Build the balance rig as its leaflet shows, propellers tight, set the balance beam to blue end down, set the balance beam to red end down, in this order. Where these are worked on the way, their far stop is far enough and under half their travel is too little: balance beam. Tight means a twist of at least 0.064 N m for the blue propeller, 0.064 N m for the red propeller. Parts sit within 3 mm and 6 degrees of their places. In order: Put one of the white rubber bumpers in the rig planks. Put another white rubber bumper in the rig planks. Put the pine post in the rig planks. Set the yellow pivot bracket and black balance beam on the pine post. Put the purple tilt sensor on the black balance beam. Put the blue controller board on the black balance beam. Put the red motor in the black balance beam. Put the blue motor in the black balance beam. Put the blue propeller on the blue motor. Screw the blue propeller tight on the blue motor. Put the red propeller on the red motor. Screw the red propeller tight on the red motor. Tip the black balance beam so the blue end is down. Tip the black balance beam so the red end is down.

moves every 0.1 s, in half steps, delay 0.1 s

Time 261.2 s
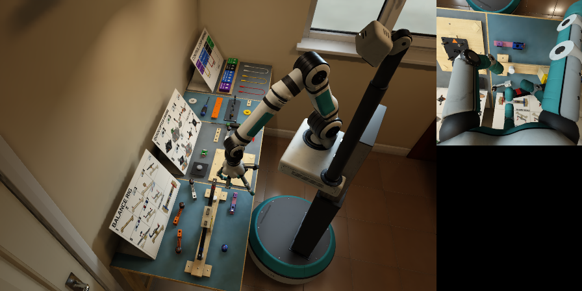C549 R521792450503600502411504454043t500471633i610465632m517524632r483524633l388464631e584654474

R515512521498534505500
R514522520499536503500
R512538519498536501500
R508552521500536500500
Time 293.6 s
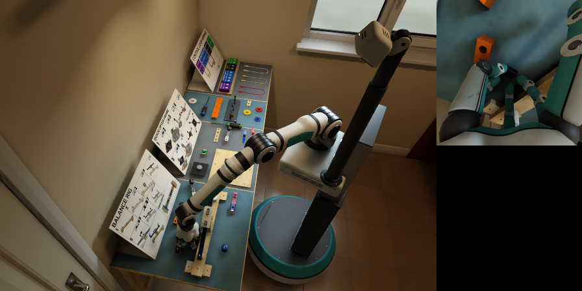C549 R470842399500600500590500456030t500481647i611464630m513518647r485521646l475492647e545725443

R500480500t500499501m498497500
R499478498t500498501l499500500
R498480496
R500480496
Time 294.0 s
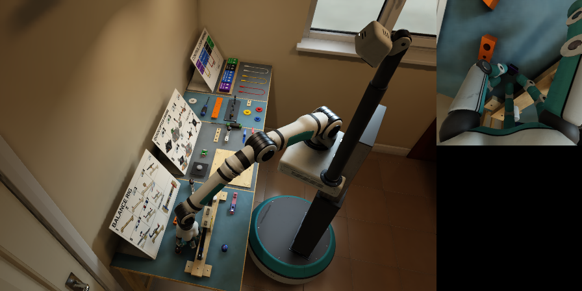C549 R469838398500600500590500456029t500480647i611464630m513517647r484522646l475492646e545723443

R501482497
R499484498
R500486500
R503488501
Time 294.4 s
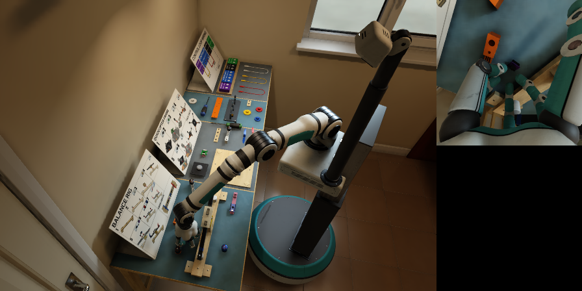C549 R469835397500600500590500456029t500480646i611464630m512517647r484522646l475492646e545722443

R504492500
hold
hold
hold
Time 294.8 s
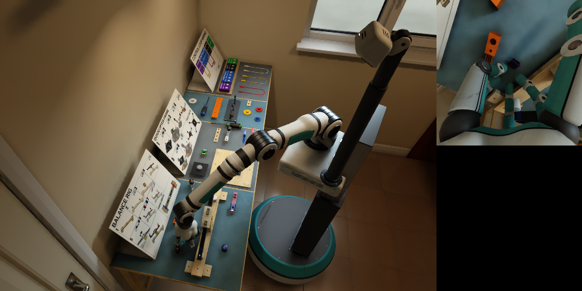C549 R469834397500600500590500456029t500480646i611464630m512517647r484522646l475492646e545721443

Rt500494500m503505499
hold
Rm503504500
hold
hold
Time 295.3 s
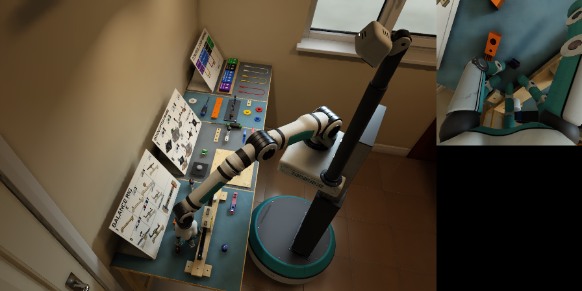C549 R469834397500600500590500456037t500474646i611464630m515521647r484522646l475492646e545721443

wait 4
R506500504
R507506505
R506512504
R505516504
R506516504
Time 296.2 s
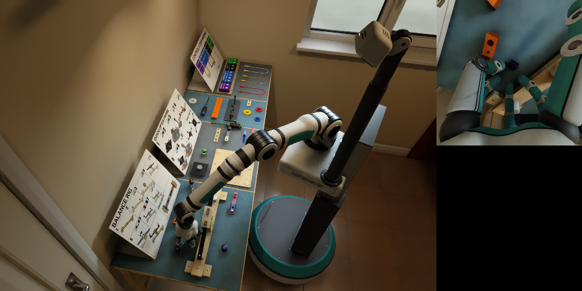C549 R469835398500600500590500456037t500474646i611464630m515521647r484522646l475492646e545721443

R506516504
R506516504
R506512504
R504508503
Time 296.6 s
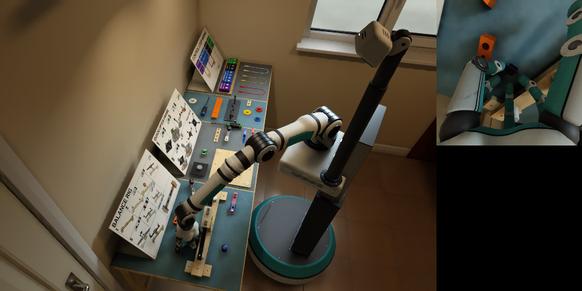C549 R470840398500600500590500456037t500474646i611464630m515521647r484522646l475492646e545724443

R504506503m501501500
R505504502m501503500
Rm502505501
Rm503507502
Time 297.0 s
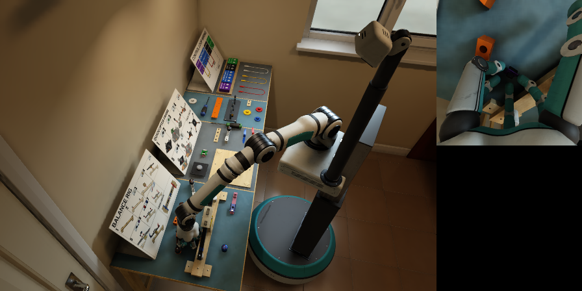C549 R470841399501600500590500456036t500474646i611464630m515520646r484522646l475492646e545725443

Rm504509503
hold
R504502500m503509503
hold
Rm502509502
Rm502508502
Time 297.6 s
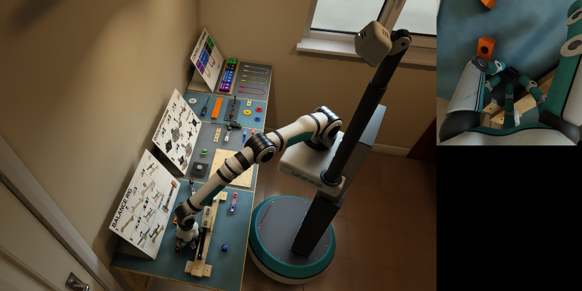C549 R470841399501600500590499456037t500474646i611464630m516522647r484522646l475492646e545725443

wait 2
Rt500506501
hold
Rt500506501
Rt500507499
Rt500506499
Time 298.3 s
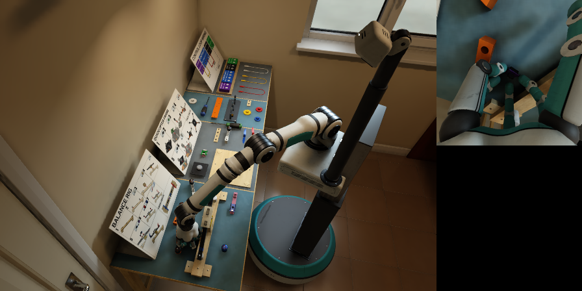C549 R470841399501600500590499457034t500479648i611464630m516522647r484522646l475492646e545725443

Rt500505499
Rm502507501
hold
hold
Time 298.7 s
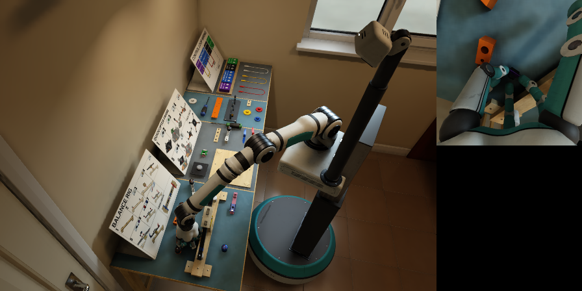C549 R470841399501600500590499457029t500486647i611464630m516522647r484522646l475492646e545725443

R508502498
R506502495
R506500490m502507502
R505500488m501506501
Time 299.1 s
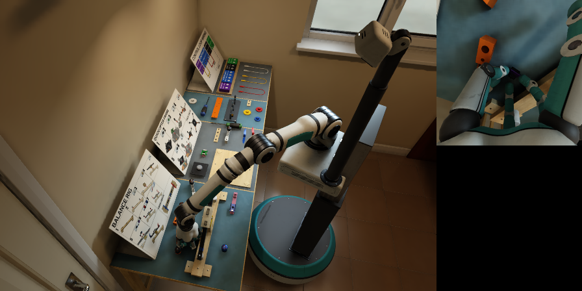C549 R469841398501600500590499457030t500486647i611464630m517521647r484522646l475492646e545726443

R504500487
R505498488
R504498491
R506498495m500507502
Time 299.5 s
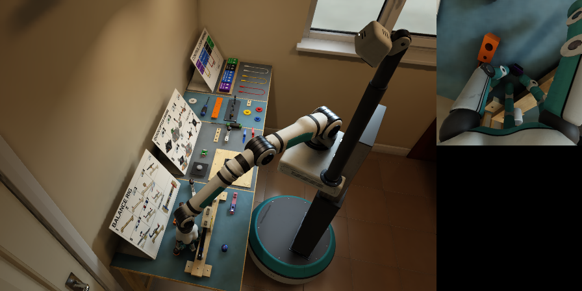C549 R469841396501600500590499457029t500486647i611464630m518520646r484522646l475492646e545728442

R505498497
hold
Rm500506501
Rm501506501
Rt500495499m498506501
Rm496506501
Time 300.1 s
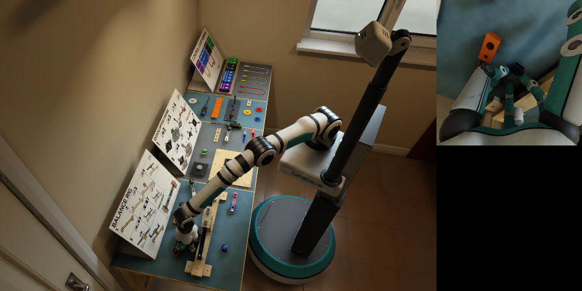C549 R469841395501600500590500457030t500486646i611464630m518521647r484522646l475492646e545728442

Rt500494499m495505501
Rt500493501m494504501
Rm495503501
Rm497502501
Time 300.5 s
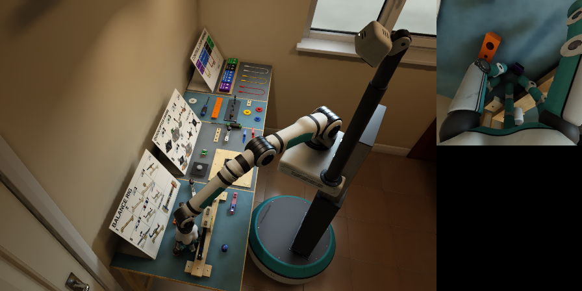C549 R469841395501600500590500457034t500478646i611464630m513522647r484522646l475492646e545728442

Rm501502500
Rm505501499
Rm508500499
Rm508500499
Rm509502501
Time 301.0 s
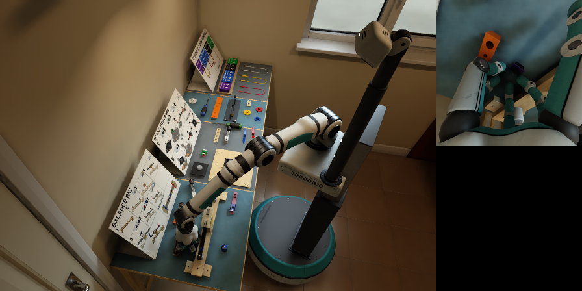C549 R469841395500600500590500456034t500476647i611464630m514520645r484522646l475492646e545728442

Rm507504502
Rm502505502
Rm496506502
R505498504m495504502
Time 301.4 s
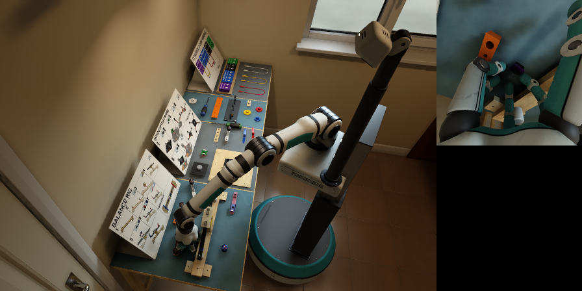C549 R469841395500600500590500456036t500476647i611464630m519519646r484522646l475492646e545728442

R505498506m494503501
R503498510m494503501
R500498513m495504501
R500498513m498504501
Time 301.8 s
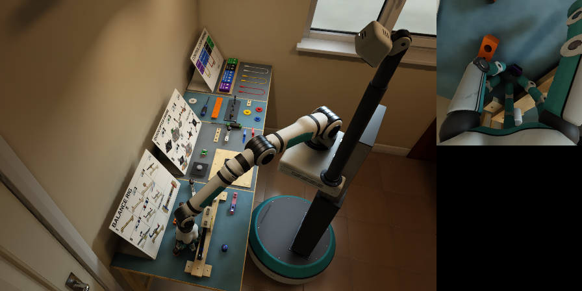C549 R469841397501600500590499456035t500476647i611464630m512522647r484522646l475492646e545727443

R503498510m503502501
R504498507m505499500
R503498505m506497499
Rm507498499
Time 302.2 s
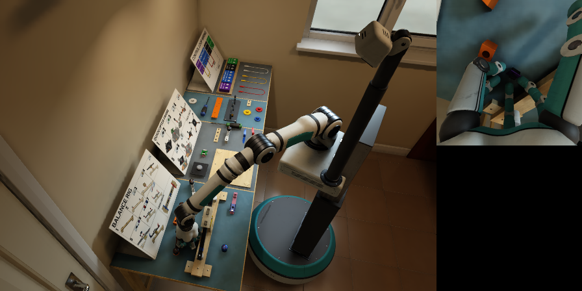C549 R469842398500600500590500456036t500476647i611464630m514523647r484522646l475492646e545726443

Rm504498499
Rm500499500
Rm497500500
hold
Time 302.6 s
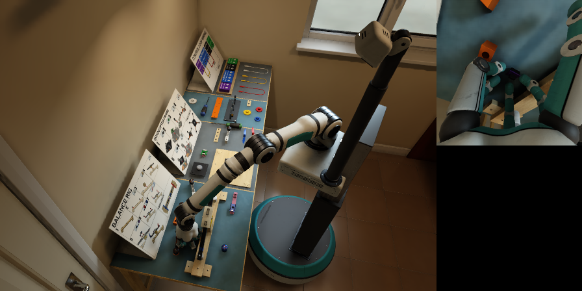C549 R469842399500600500590500456036t500476647i611464630m518521646r484522646l475492646e545726443

hold
hold
Rt500506501m497497501
hold
Rt500507500
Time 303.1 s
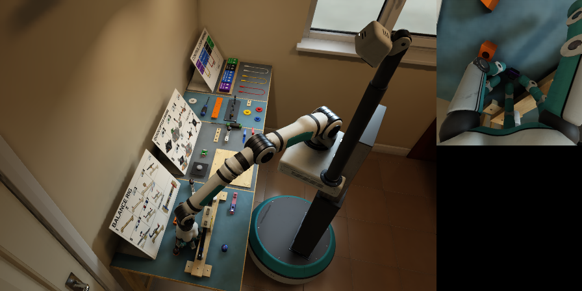C549 R469842399500600500590500456035t500477647i611464630m515521647r484522646l475492646e545726443

R504498503t500508498m498497500
Rm497496500
Rm498496500
hold
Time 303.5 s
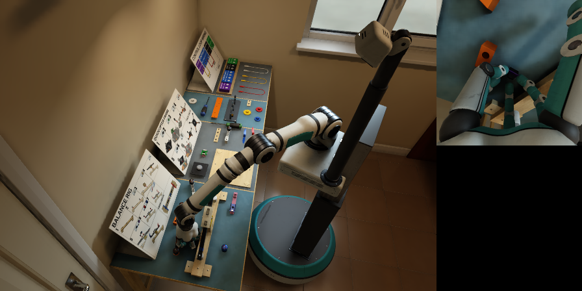C549 R469841399500600500590500456027t500485647i611464630m513519648r484522646l475492646e545726443

Rt500502498m499495499
Rt500501498m499494499
Rt500500498
Rt500499499
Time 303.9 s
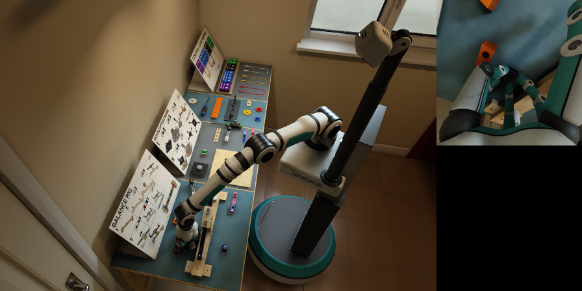C549 R469841399500600500590500456027t500484646i611464630m513518649r484522646l475492646e545726443

Rt500499500
hold
R501496502
R501490502
